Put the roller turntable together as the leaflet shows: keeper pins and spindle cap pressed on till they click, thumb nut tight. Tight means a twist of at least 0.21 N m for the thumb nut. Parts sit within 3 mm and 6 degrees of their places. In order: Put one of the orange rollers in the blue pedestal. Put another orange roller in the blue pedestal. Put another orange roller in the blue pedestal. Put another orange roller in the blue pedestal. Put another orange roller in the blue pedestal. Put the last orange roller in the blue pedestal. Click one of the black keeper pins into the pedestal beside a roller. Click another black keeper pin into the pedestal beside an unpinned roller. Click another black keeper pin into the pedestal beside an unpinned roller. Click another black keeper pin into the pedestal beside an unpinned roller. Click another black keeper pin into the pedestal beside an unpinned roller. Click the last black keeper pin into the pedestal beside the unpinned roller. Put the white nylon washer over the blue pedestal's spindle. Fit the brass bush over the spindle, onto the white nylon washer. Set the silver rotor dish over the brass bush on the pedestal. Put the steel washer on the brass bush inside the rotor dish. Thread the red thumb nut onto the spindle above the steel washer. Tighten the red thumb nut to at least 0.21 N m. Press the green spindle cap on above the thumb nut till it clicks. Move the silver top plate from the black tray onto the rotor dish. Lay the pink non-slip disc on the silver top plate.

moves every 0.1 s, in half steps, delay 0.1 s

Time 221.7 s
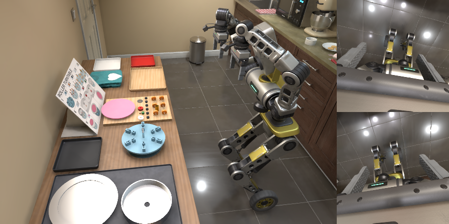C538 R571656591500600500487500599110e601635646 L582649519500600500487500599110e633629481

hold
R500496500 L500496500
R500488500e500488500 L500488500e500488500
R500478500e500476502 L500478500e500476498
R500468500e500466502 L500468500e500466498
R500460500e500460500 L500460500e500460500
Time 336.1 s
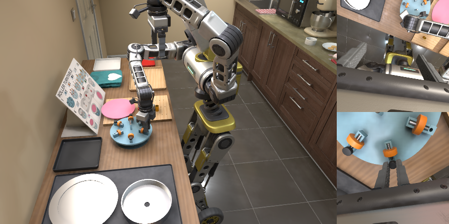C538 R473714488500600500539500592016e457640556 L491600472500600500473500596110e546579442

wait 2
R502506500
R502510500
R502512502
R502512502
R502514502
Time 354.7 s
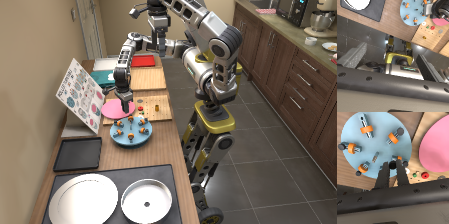C538 R443699503501600501440500580016e454634573 L491600472500600500473500596110e546580442

R454504415
R455510417
R465534433
R475558455
R486554477
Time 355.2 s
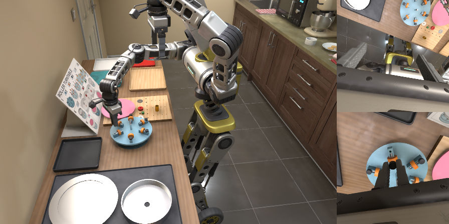C538 R434704485501600501440500580016e458639553 L491600472500600500473500596110e546579442

R493536495
R498516502
R500506502
hold
hold
hold
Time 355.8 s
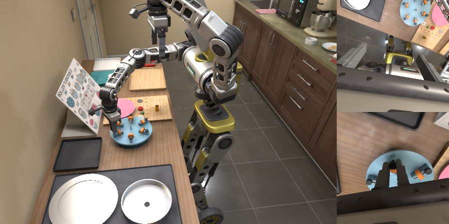C538 R433711483500600500440500580016e459644549 L491600472500600500473500596110e546579442

R500502502
R500506502
R500510500
R500510500
R500508500
hold
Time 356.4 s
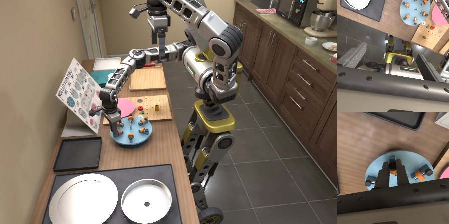C538 R433713483500600500440500580016e459646549 L491600472500600500473500596110e546579442

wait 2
R500500500
R500502500
R500504502
R500506502
R498508502
R500510502
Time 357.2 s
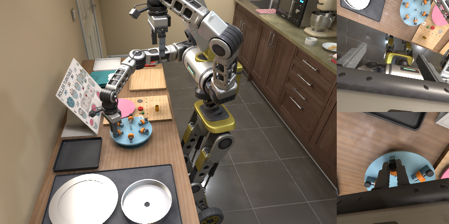C538 R433714483500600500440500580016e459646549 L491600472500600500473500596110e546579442

hold
hold
hold
R498508502
R498510502
R498512502
